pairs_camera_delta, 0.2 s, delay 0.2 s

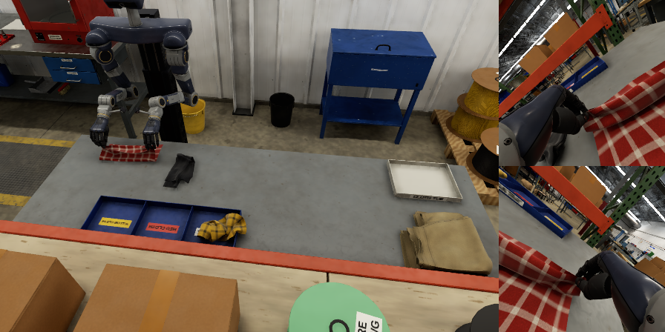R -761 -112 1713, -2 93 36, -9 36 -93, 0, tips 20 50 121, 22 61 127, 5 50 123, -12 50 122, -28 52 109. L -516 -100 1695, -2 93 37, 9 -37 93, 0, tips 19 -47 122, 21 -60 127, 4 -50 123, -12 -49 122, -28 -51 110. Base. Camera 1183, -2 -71 -70

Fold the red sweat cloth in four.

R: position x=+2 y=-6 z=+34 rotation rx=-3.3 ry=-0.3 rz=+0.4 thumb thumb_x=+1 thumb_y=+28 thumb_z=-19 index index_x=-3 index_y=-29 index_z=-13 middle middle_x=+0 middle_y=-5 middle_z=-3 ring ring_x=+0 ring_y=+0 ring_z=+0 little little_x=+0 little_y=+0 little_z=+0 | L: position x=+3 y=-5 z=+35 rotation rx=-3.5 ry=+0.0 rz=+0.2 thumb thumb_x=+2 thumb_y=-31 thumb_z=-20 index index_x=-1 index_y=+28 index_z=-13 middle middle_x=+1 middle_y=+7 middle_z=-4 ring ring_x=+0 ring_y=+0 ring_z=+0 little little_x=+0 little_y=+0 little_z=+0 | base forward=+0 left=+0 turn_left=+0.0
